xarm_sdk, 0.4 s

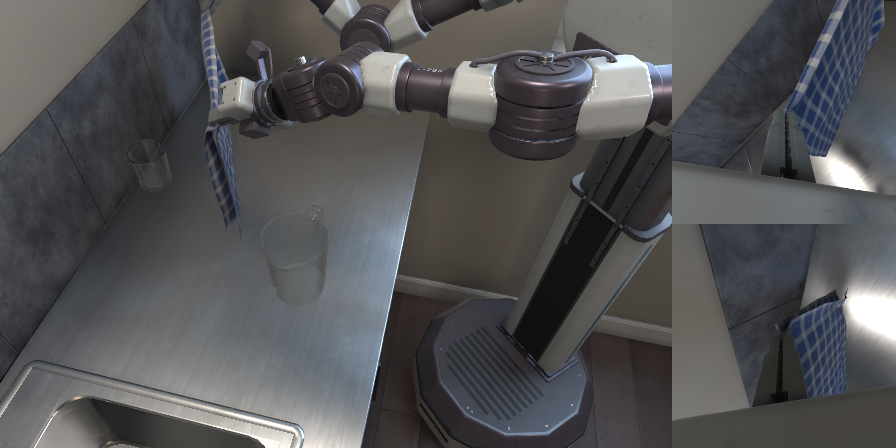R 525 -689 307, 55 -26 -79, -75 26 -61, 2. L 650 -351 311, 45 -72 -53, -74 3 -67, 2. Camera 837 351 869, -33 -55 -76, -85 52 0
right.set_servo_cartesian([524.9, -688.6, 307.0, -142.3, -3.0, -111.3])
right.set_gripper_position(18)
left.set_servo_cartesian([650.0, -350.8, 310.9, -128.1, -31.5, -125.6])
left.set_gripper_position(20)

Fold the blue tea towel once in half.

right.set_servo_cartesian([524.4, -689.6, 306.9, -142.3, -3.2, -111.5])
right.set_gripper_position(0)
left.set_servo_cartesian([650.8, -349.4, 309.7, -128.3, -31.3, -125.4])
left.set_gripper_position(35)
